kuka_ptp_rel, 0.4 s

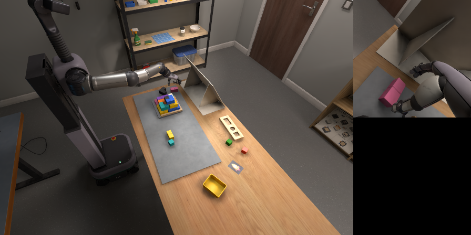R joints 87 13 71 53 -118 -54 70, 683 -52 901, 1 0 -100, 97 -24 1, 69, tips 13 -1 105, 20 80 106, 6 81 105, -8 34 55. Torso joints 813. Base. Camera 248 -1102 1820, 26 60 -76, 91 -41 -1

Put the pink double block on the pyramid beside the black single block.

PTP_REL {A1 -3.07, A2 -1.85, A3 -1.37, A4 -3.99, A5 0.06, A6 3.05, A7 -0.13}
